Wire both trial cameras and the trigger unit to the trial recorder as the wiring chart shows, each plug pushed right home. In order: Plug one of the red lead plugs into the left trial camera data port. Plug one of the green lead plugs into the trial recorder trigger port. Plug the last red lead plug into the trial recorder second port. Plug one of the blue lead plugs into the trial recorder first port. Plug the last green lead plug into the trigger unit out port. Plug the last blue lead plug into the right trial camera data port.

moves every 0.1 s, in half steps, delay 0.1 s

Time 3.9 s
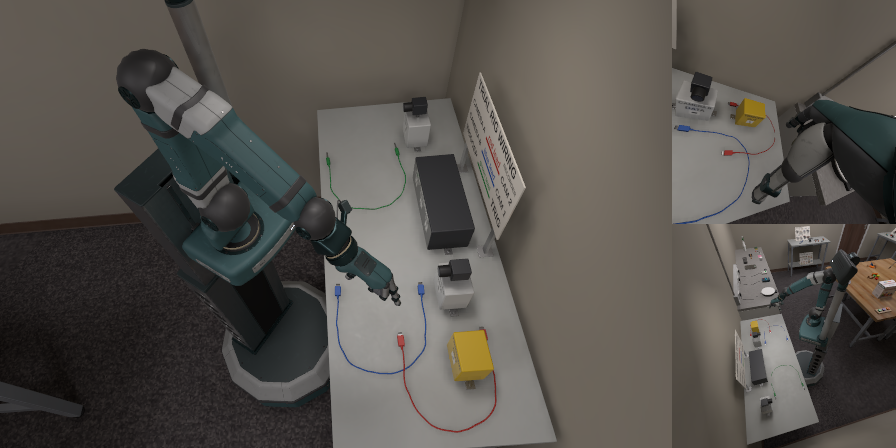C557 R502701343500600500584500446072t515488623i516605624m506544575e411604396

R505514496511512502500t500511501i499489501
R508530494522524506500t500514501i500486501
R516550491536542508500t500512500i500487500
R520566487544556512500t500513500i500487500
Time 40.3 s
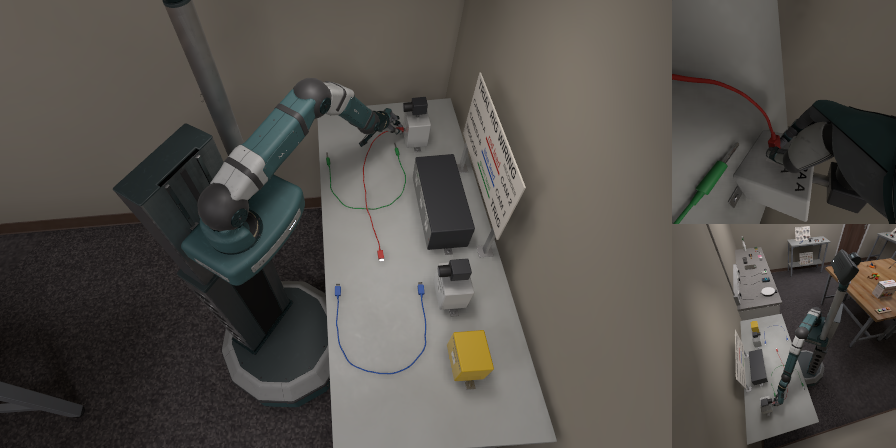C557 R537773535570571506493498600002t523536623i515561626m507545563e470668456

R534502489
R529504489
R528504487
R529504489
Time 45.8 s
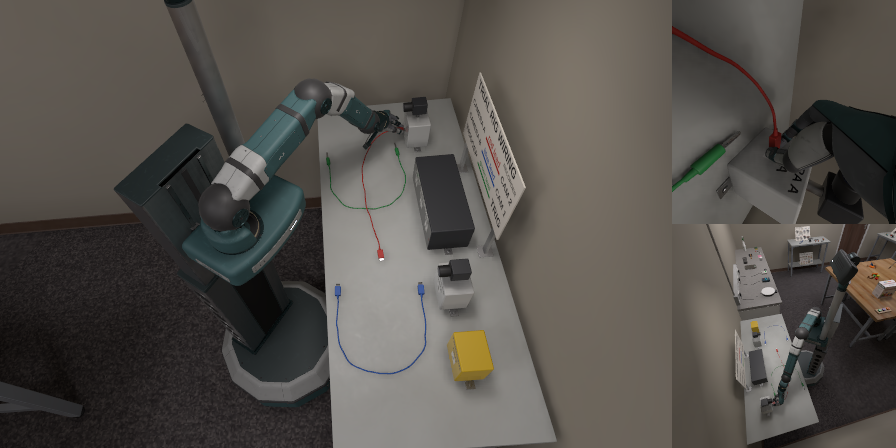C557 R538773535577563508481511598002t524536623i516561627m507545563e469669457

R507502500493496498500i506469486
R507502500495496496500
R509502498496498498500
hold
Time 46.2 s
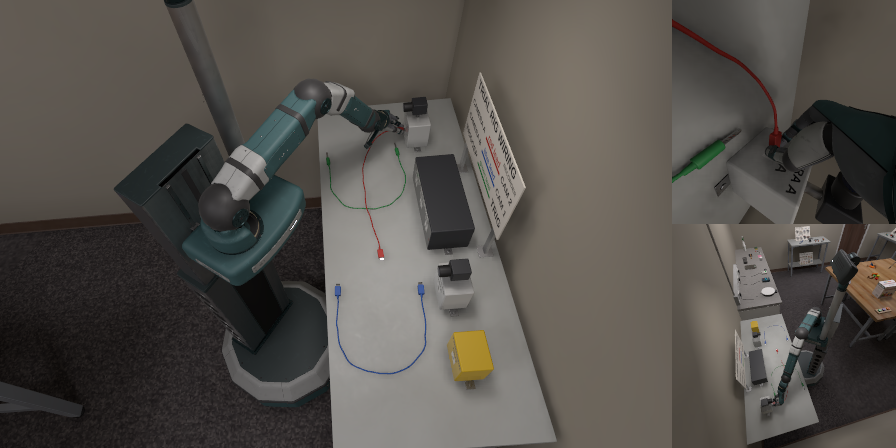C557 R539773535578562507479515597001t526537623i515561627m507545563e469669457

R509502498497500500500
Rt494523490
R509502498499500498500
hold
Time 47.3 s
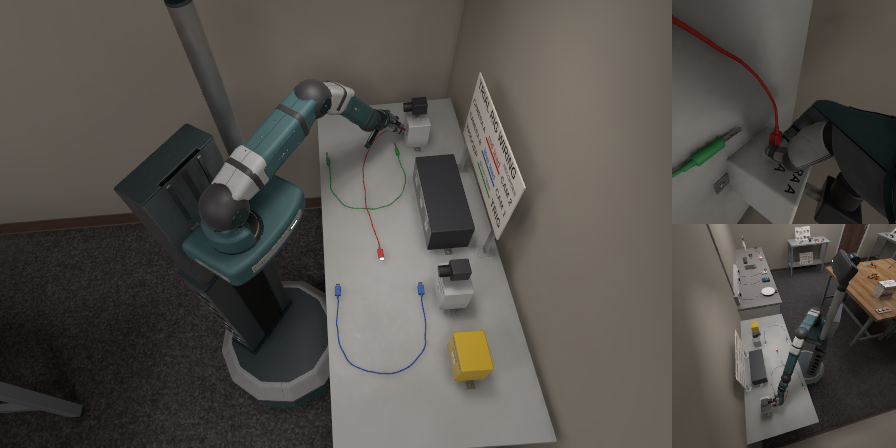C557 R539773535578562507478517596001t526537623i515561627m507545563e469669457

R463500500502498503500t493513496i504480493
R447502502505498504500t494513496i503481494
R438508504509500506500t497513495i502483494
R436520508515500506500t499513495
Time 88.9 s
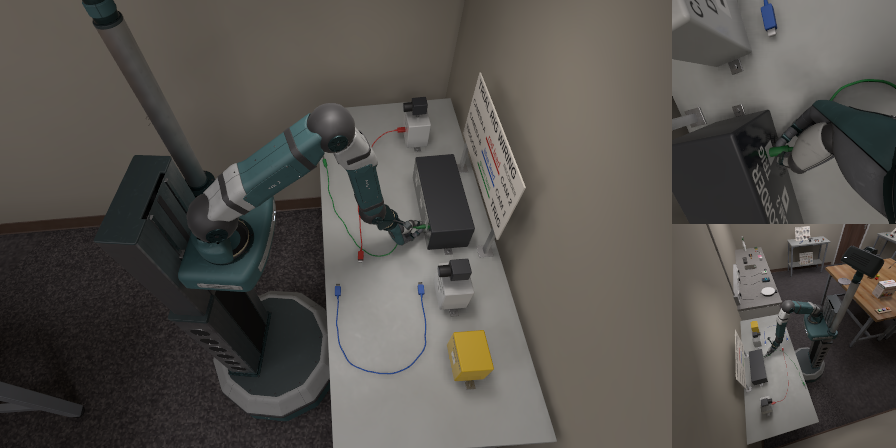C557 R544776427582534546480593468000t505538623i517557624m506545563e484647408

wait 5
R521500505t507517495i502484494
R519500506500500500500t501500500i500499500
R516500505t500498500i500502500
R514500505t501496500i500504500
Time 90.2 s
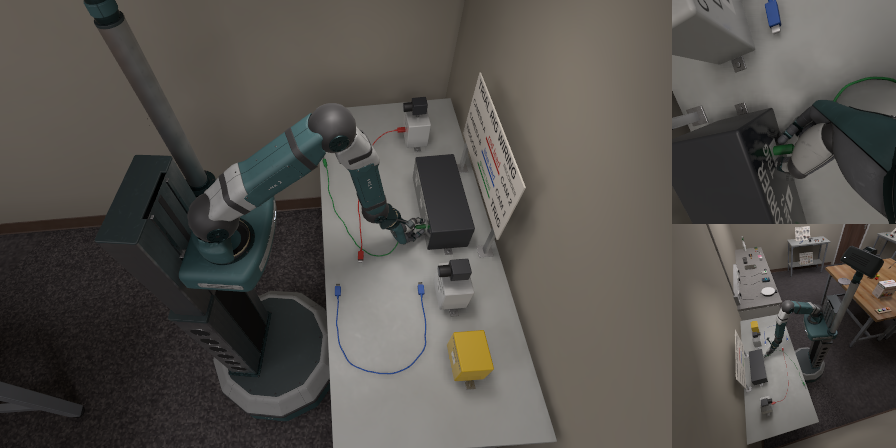C557 R545776427582534546479592468013t505528623i516570625m506544565e484647408

R480494500t513483500m500500506
R457488499502498499500t513486500i499497500m500500506
R425480516498486497500t509493500
R407474542491470492500t499505501i500499500
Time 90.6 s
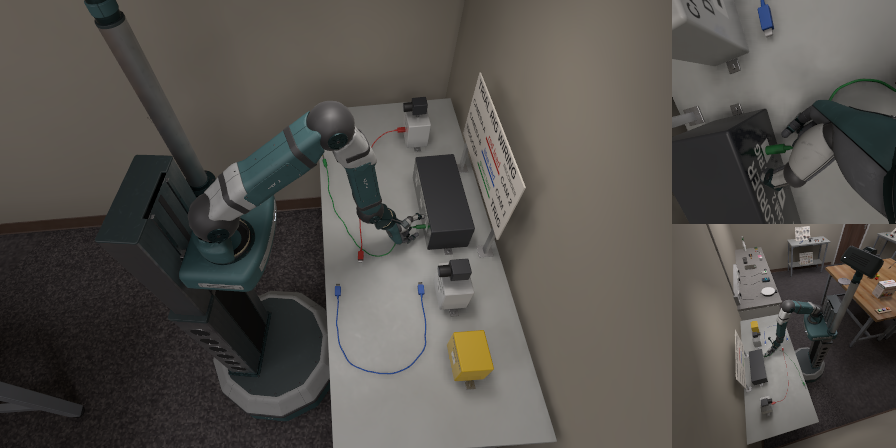C557 R541774427582534547480593468041t518506623i515581625m506543573e482645408

R416468572485452486500t495509501
R433468594481442482500
R440470604479438478500
R434472606479436475500
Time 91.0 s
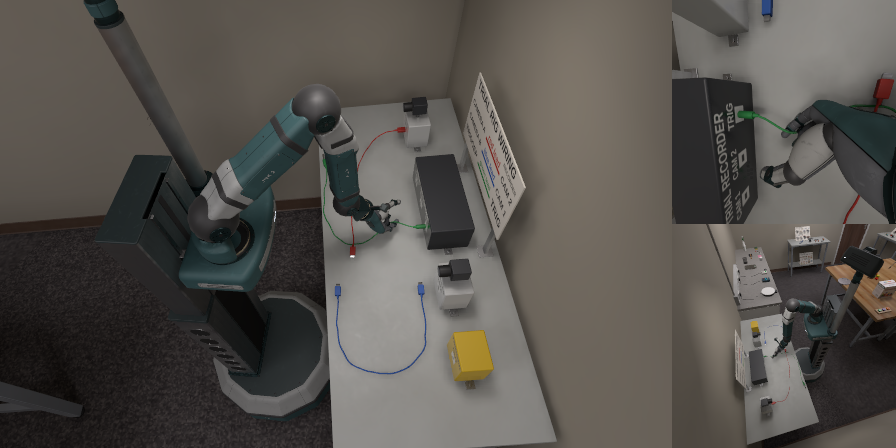C557 R524768440568532566500590456036t516511624i515581625m506543574e475639415

R429474605478434474500
R425478603480434473500
R419482600481436472500
R414484596483436470500i500498500
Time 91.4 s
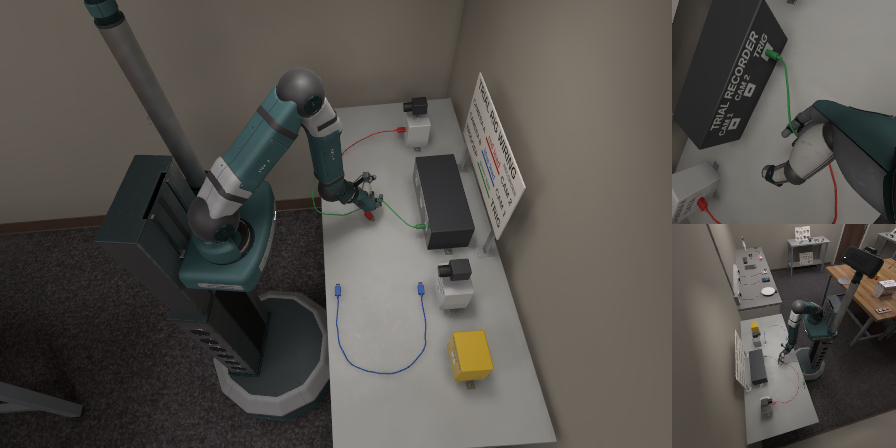C557 R509763461538535586537579452035t516513624i515581625m506543574e467636425

R408486591483436468500
R404490586485438466500
R398492581485438466500
R394494579487438465500
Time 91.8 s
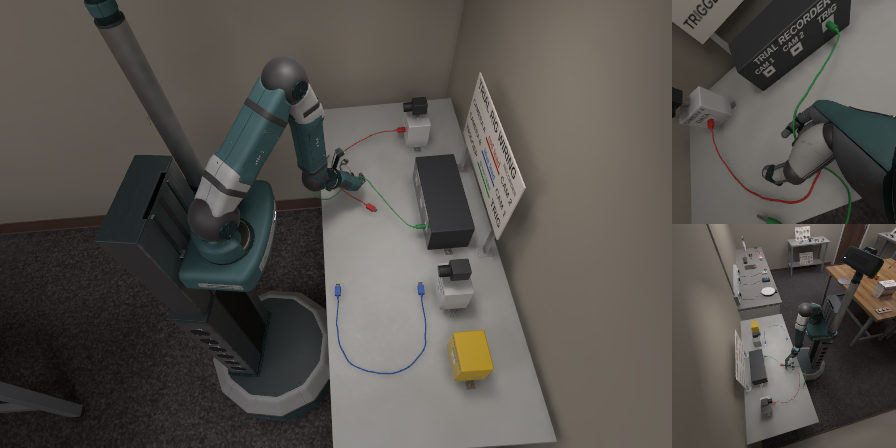C557 R490761479506541591572561468034t515513624i515580625m506543574e458636434

R389496572488438464500
R384500566490438463500
R381504558491440462500
R378508553494440462500
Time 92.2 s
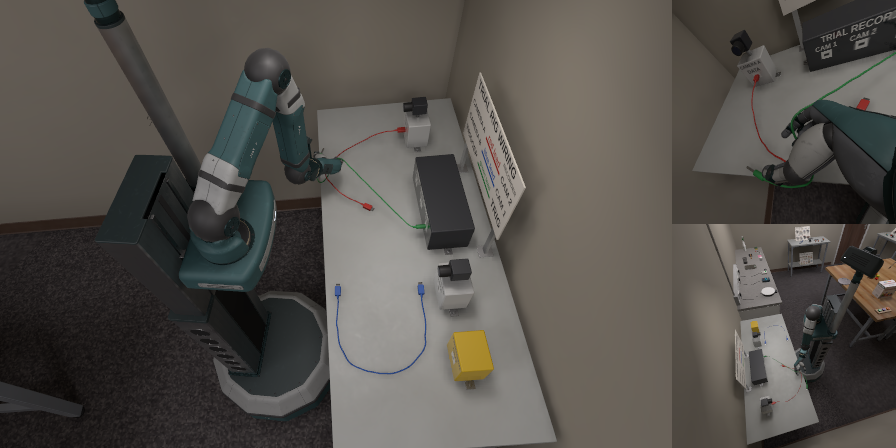C557 R468761493479551583593538500034t515513624i515581625m506543574e448637443

R376512547494442462500i500498501
R377514542496442461500i501496501
R386514535499450466500i502494501
R401514528501458472500i503494500
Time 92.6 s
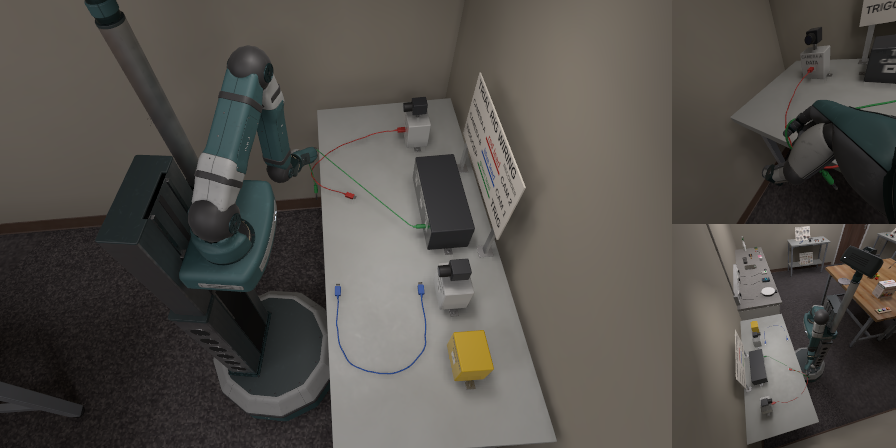C557 R444763501464563569592512537035t515513624i513583626m506543574e436641451

R428510521502470479500i503494500
R446506518502478486500i504492500
R467504509500488493500i502497500
Ri500502500
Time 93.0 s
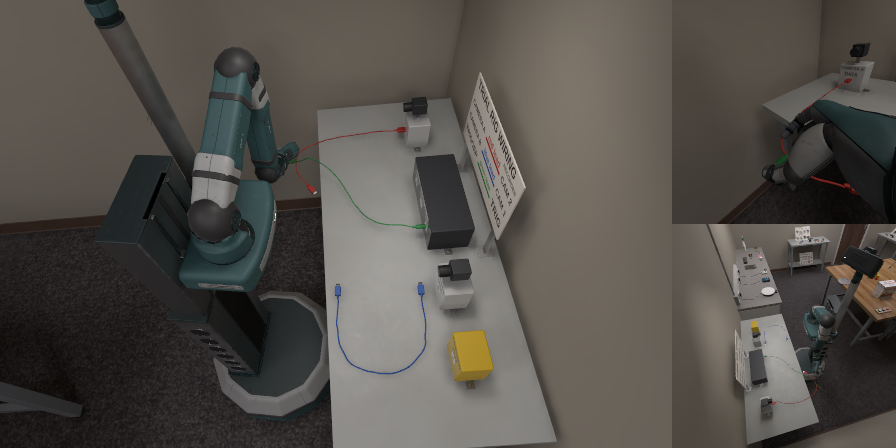C557 R429766505460568561582498557032t515513624i516578626m506543574e428645456

Ri499503500
hold
hold
hold
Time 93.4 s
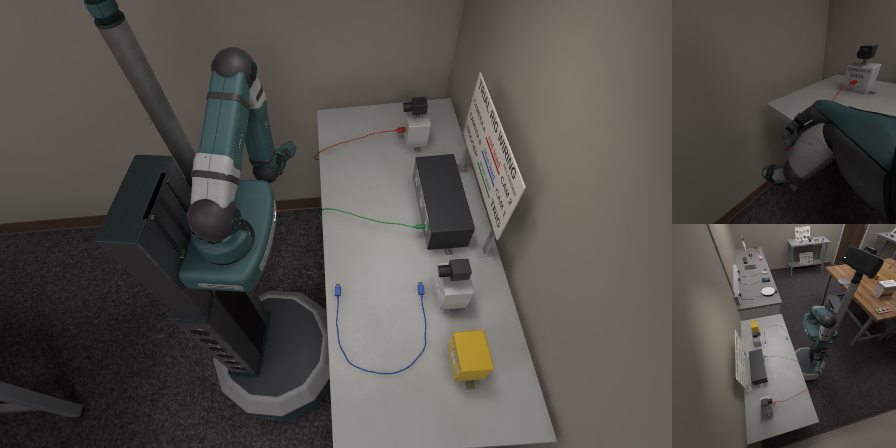C557 R427766505459569560581497559033t515513624i516579626m506543574e427645456

hold
hold
hold
hold
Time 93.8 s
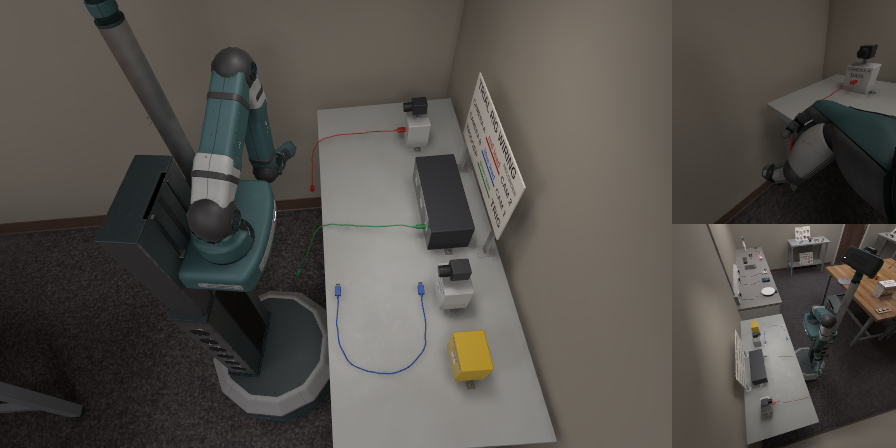C557 R427766505459569560581497559033t515513624i515580625m506543574e427645456

B499500500
B493500494
B481500484
B466501470
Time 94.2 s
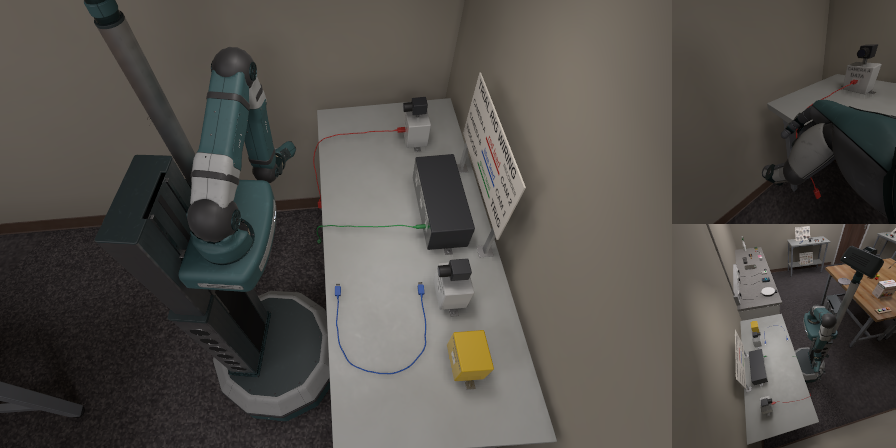C557 R427766505459569560581497558033t515513624i515580625m506543574e426645456

B453502458
R500500500 B444503450
B438503447
B435504445
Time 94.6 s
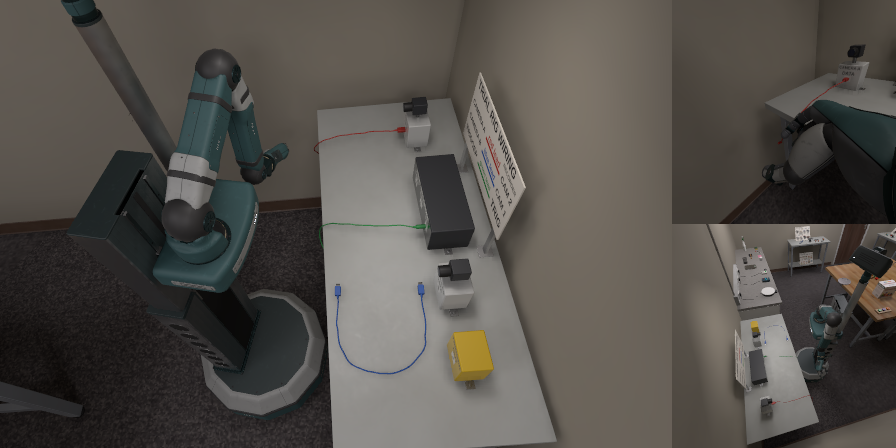C557 R421766504465569564587497550033t515513624i515580625m506543574e416645455

B436504446
B441503451
B449503460
R502500499 B460502468
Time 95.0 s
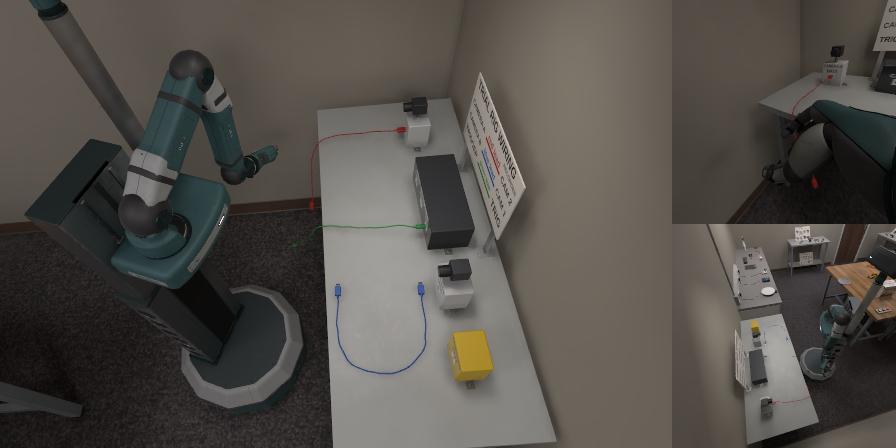C557 R413766504476569568593497536033t515513624i515580625m506543574e401645456

B474501480
B489501492
R501500502 B500501492
B508501483
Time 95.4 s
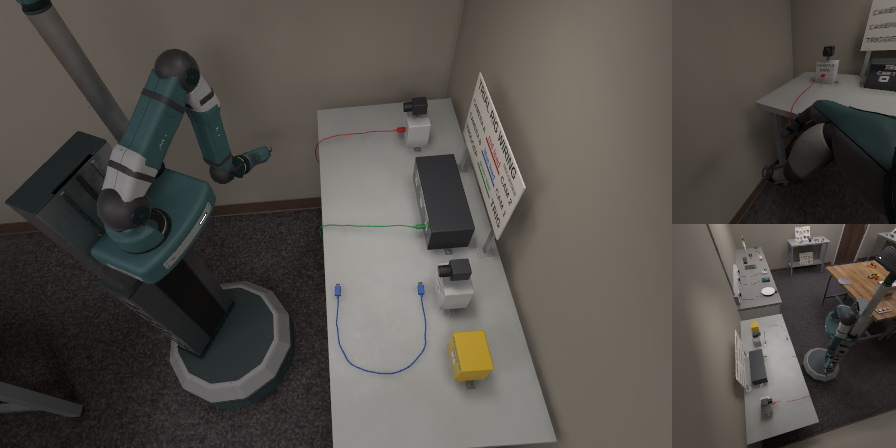C557 R409766504480569569595497530033t515513624i515580625m506543574e394645457

R502500499 B513501468
B518500453
B521500441
B525499431
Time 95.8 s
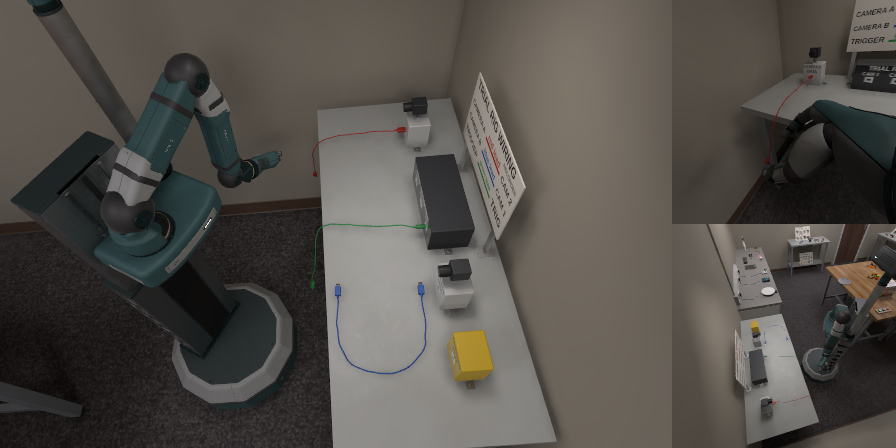C557 R421766497486569571597497523033t515513624i515580625m506543574e402645451

R500498497 B527499425
B529499419
B530498417
B530498416
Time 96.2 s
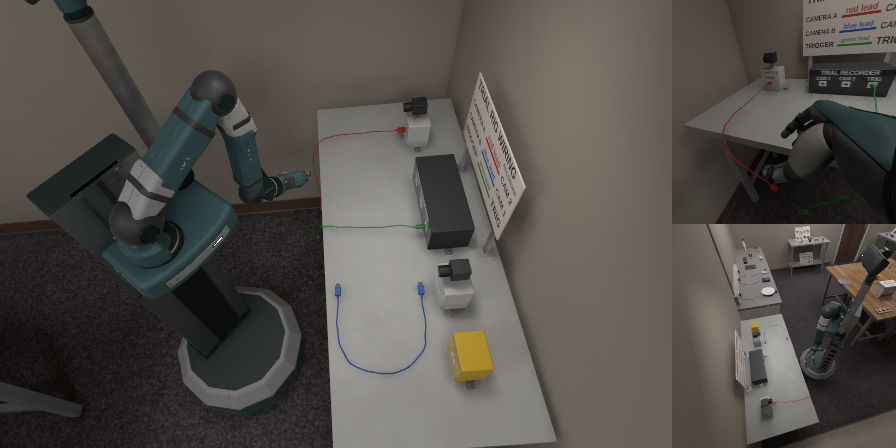C557 R449766474500569572600497503033t515513624i515580625m506543574e421644434

B529498420
B526498426
B523499434
B519499446
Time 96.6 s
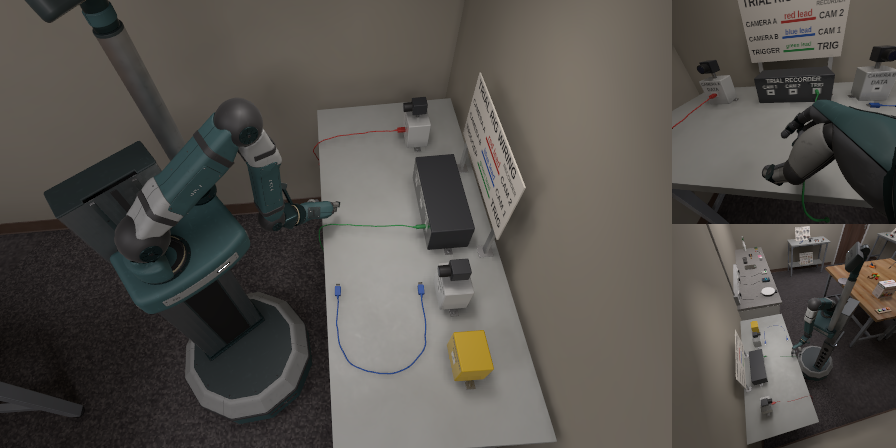C557 R473766443516569571598497481033t515513624i515580625m506543574e437644410

B515499459
R498500501 B510500473
B506500488
R498500504 B508500502
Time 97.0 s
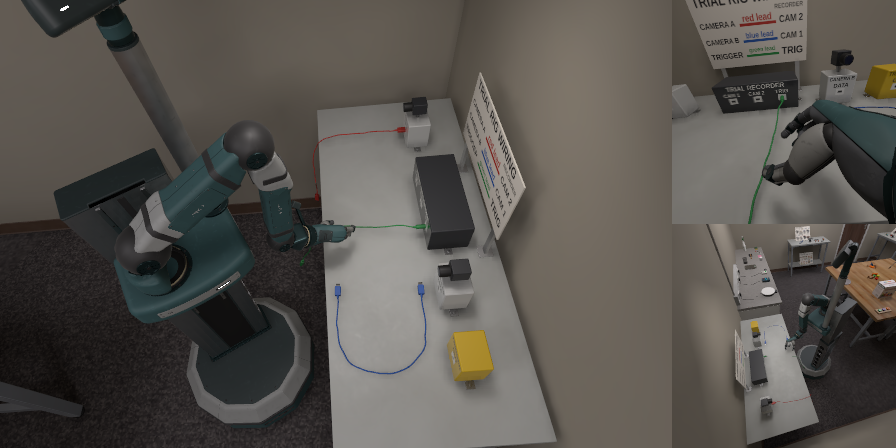C557 R483766424524569568595497469033t515513624i515580625m506543574e443644396

R500500503 B517500513
B531501522
B544501528
B555501534
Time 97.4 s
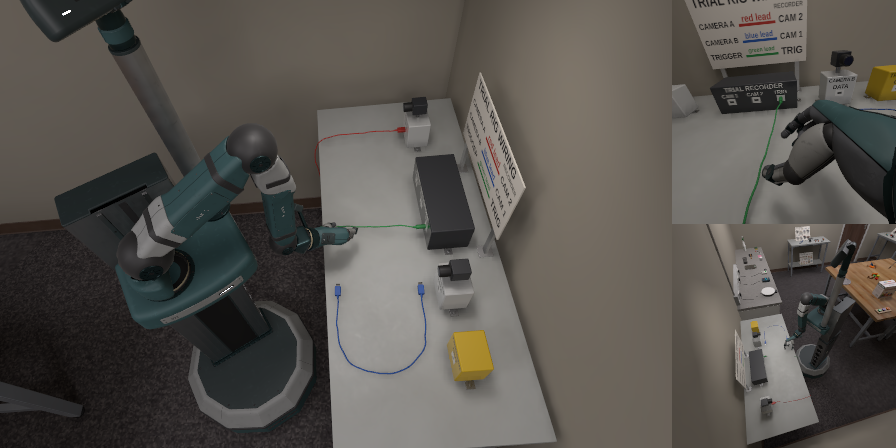C557 R485766423522569569596497472033t515513624i515580625m506543574e446645392

R500500500 B562502538
B565502543
B565502542
B561502540
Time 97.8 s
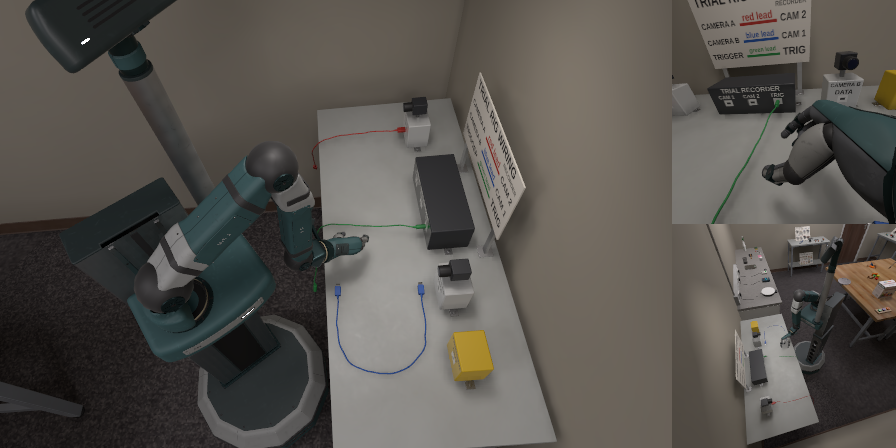C557 R493766414515569571598497482033t515513624i515580625m506543574e457645380

B555502536
B545501530
B533501521
B519501512
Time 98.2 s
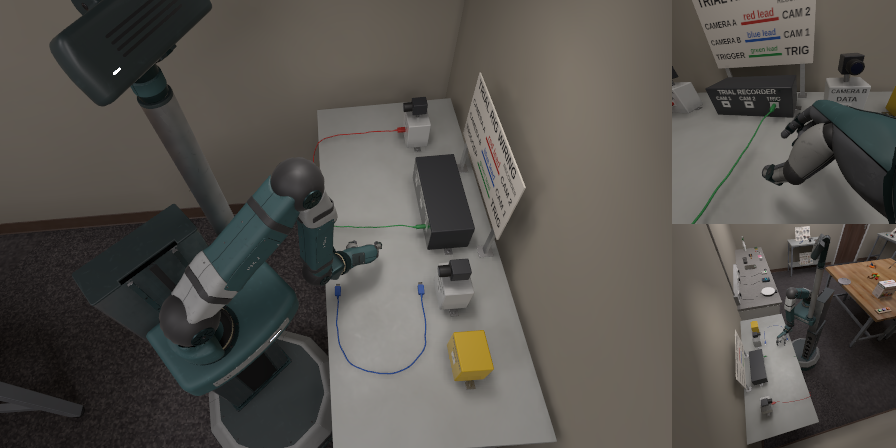C557 R501766407507569572600497492033t515513624i515580625m506543574e469645370

R498500501
hold
hold
hold
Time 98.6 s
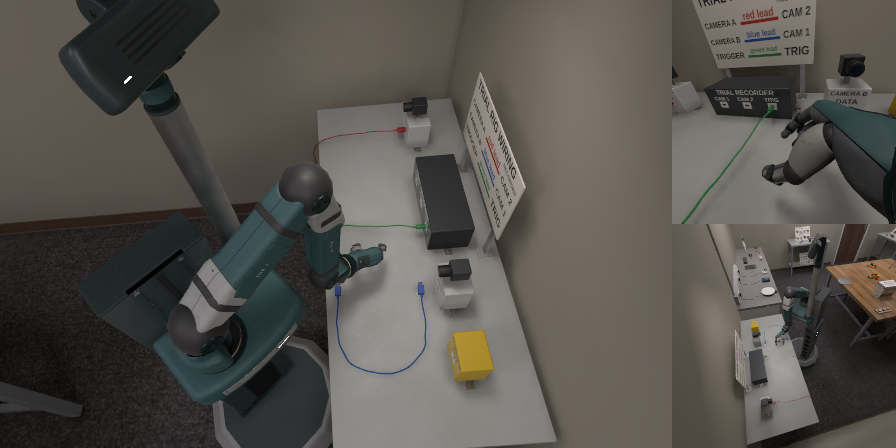C557 R503766406506569572600497494033t515513624i515580625m506543574e472645368

hold
B500500500
hold
hold
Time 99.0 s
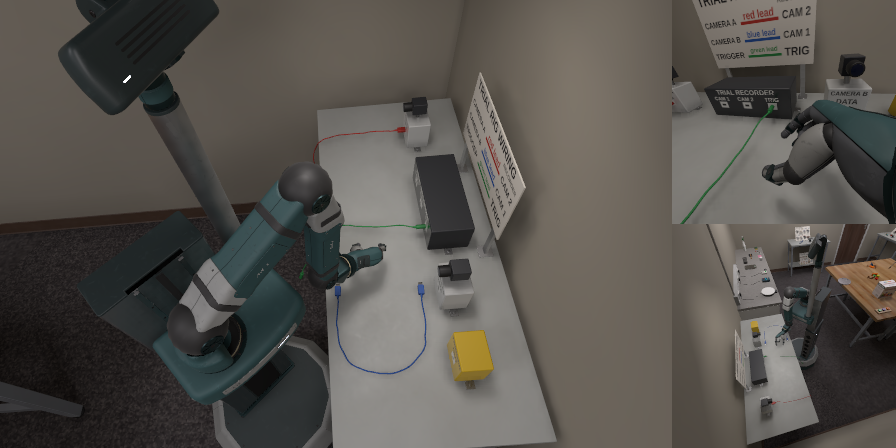C557 R503766406506569572600497494033t515513624i515580625m506543574e472645368

hold
hold
hold
hold
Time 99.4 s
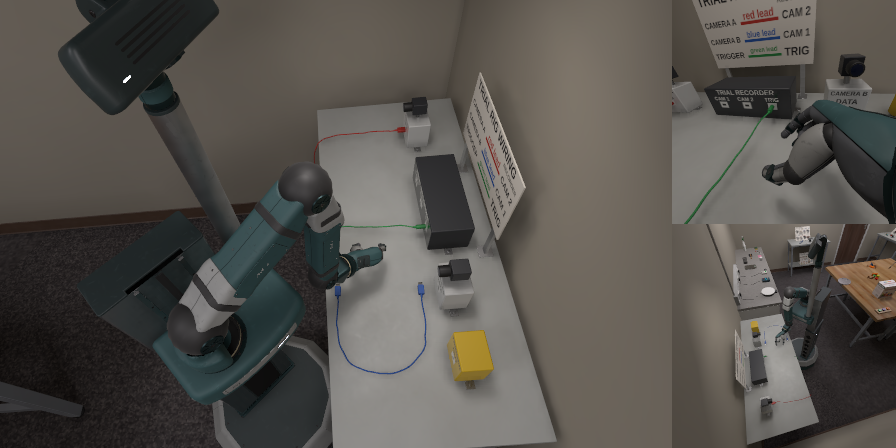C557 R503766406506569572600497494033t515513624i515580625m506543574e472645368

hold
hold
hold
hold
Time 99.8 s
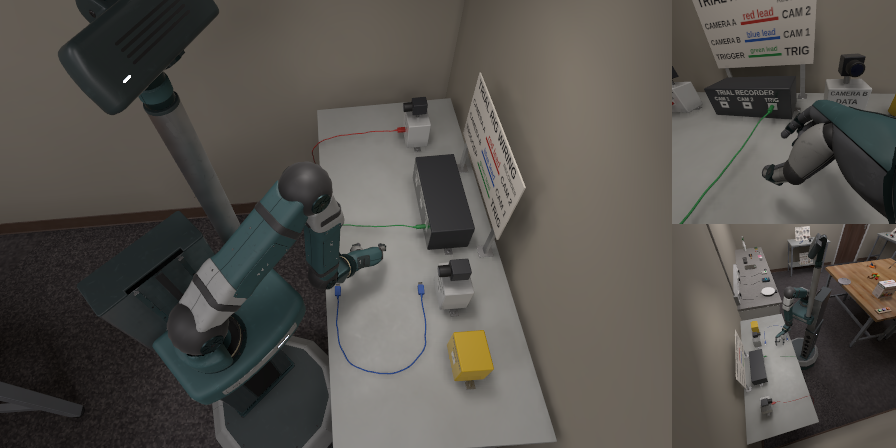C557 R503766406506569572600497494033t515513624i515580625m506543574e472645368

hold
hold
hold
hold
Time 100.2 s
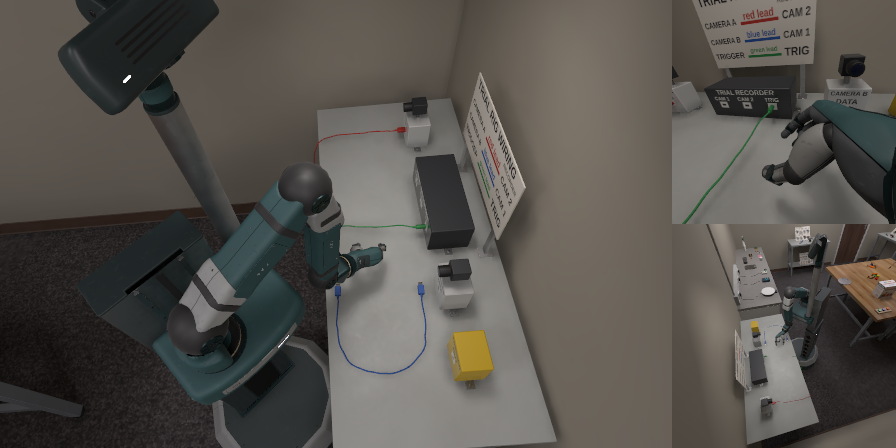C557 R503766406506569572600497494033t515513624i515580625m506543574e472645368

hold
hold
hold
hold
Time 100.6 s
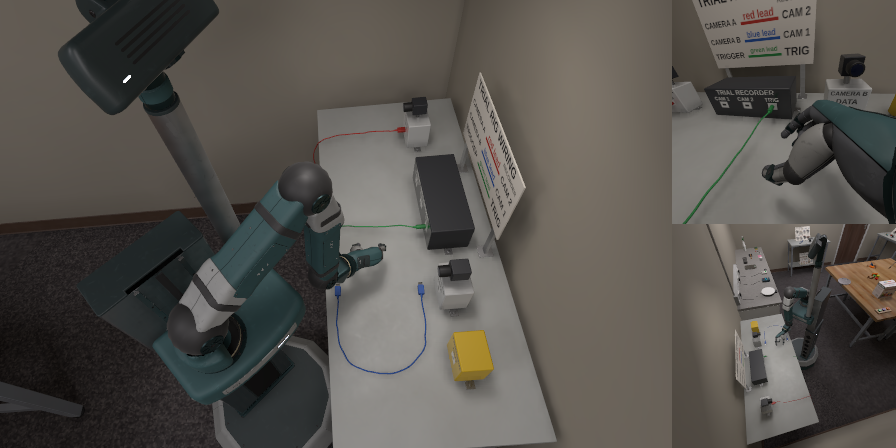C557 R503766406506569572600497494033t515513624i515580625m506543574e472645368

hold
hold
hold
hold
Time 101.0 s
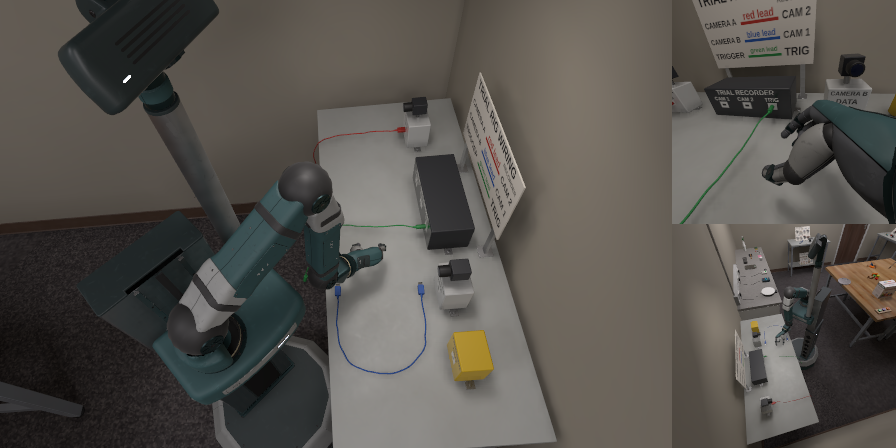C557 R503766406506569572600497494033t515513624i515580625m506543574e472645368

hold
hold
hold
hold
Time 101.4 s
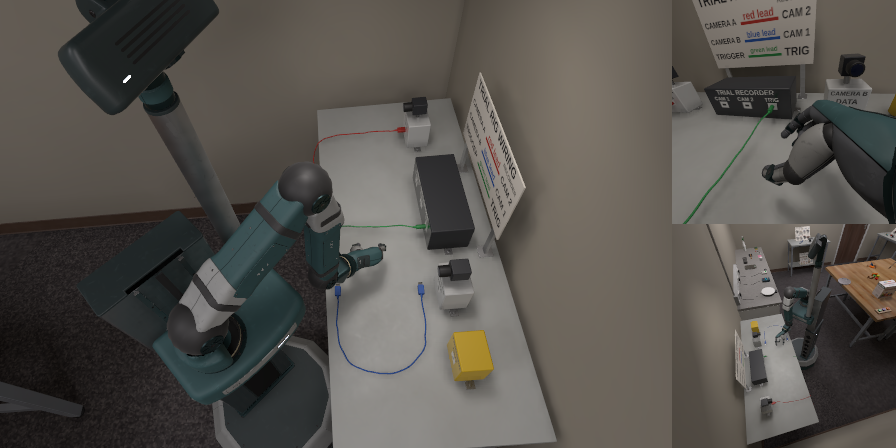C557 R503766406506569572600497494033t515513624i515580625m506543574e472645368

hold
hold
hold
hold
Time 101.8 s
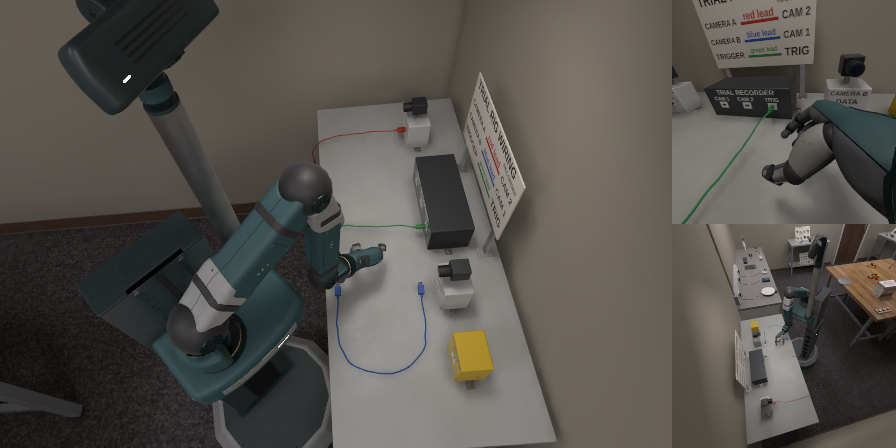C557 R503766406506569572600497494033t515513624i515580625m506543574e472645368

hold
hold
hold
hold
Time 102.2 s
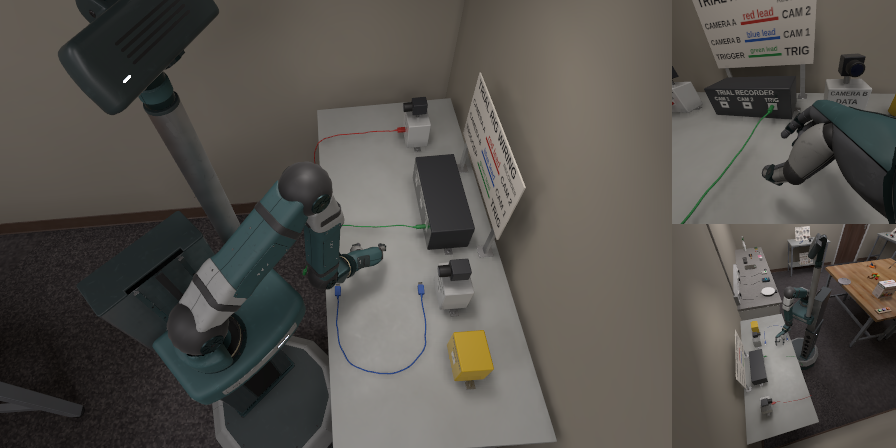C557 R503766406506569572600497494033t515513624i515580625m506543574e472645368

hold
hold
hold
hold
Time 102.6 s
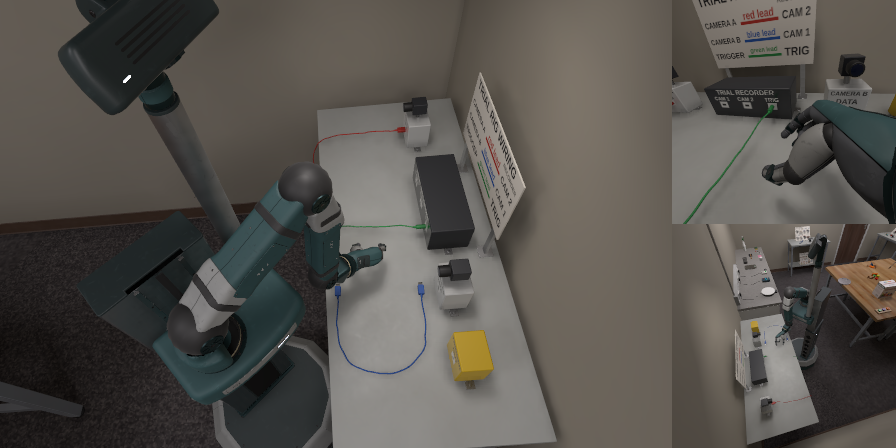C557 R503766406506569572600497494033t515513624i515580625m506543574e472645368

hold
hold
hold
hold
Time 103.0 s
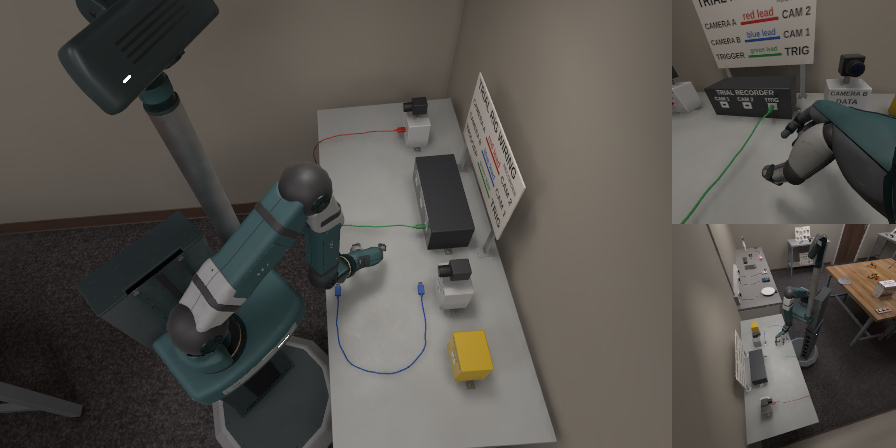C557 R503766406506569572600497494033t515513624i515580625m506543574e472645368

hold
hold
hold
hold
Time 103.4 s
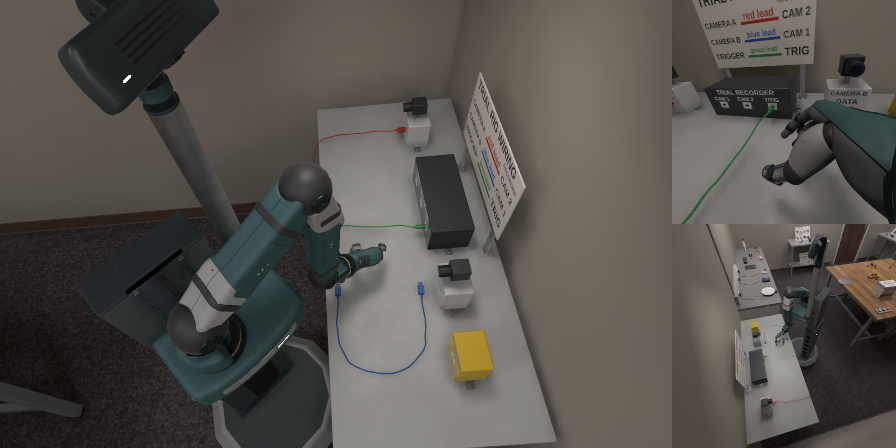C557 R503766406506569572600497494033t515513624i515580625m506543574e472645368

hold
hold
hold
hold
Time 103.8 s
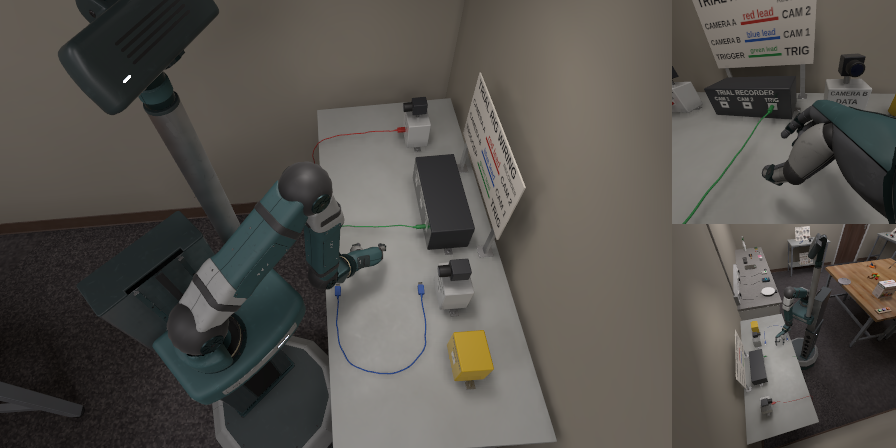C557 R503766406506569572600497494033t515513624i515580625m506543574e472645368

hold
hold
hold
hold
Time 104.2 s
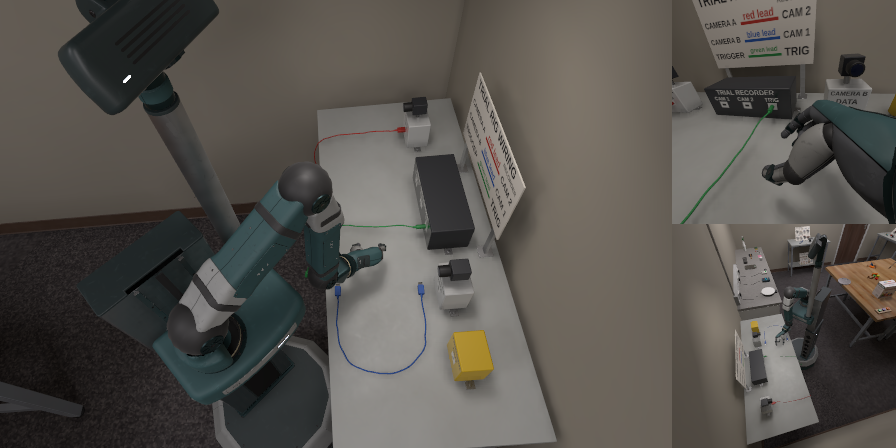C557 R503766406506569572600497494033t515513624i515580625m506543574e472645368

hold
hold
hold
hold
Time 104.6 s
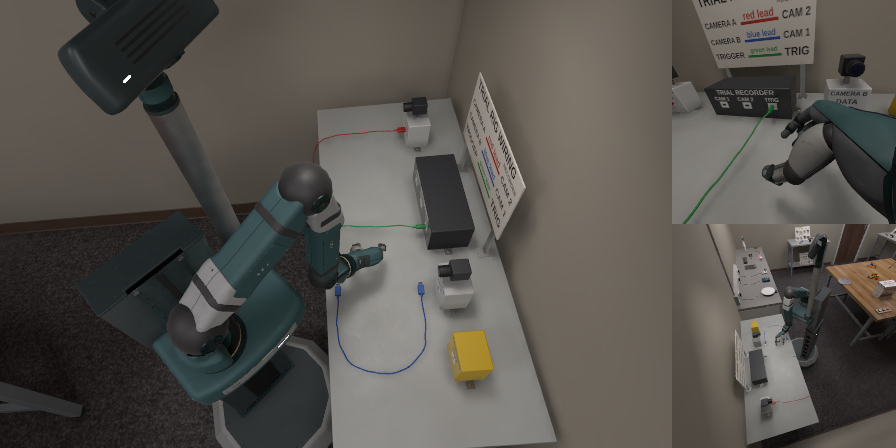C557 R503766406506569572600497494033t515513624i515580625m506543574e472645368

hold
hold
hold
hold
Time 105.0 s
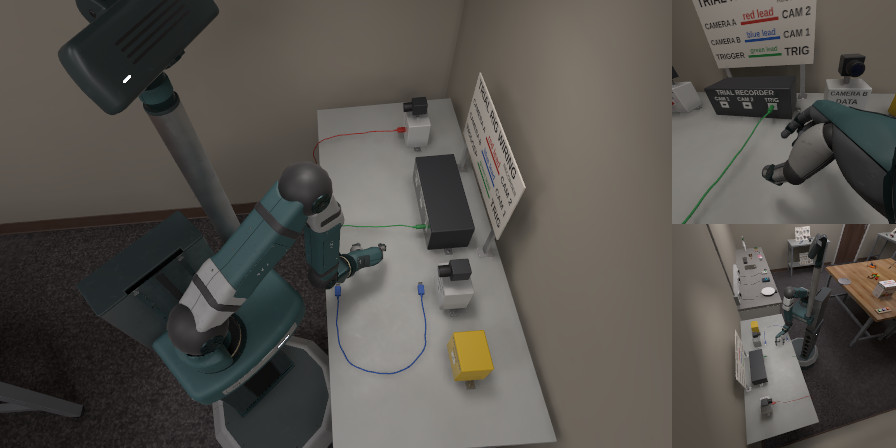C557 R503766406506569572600497494033t515513624i515580625m506543574e472645368

hold
hold
hold
hold
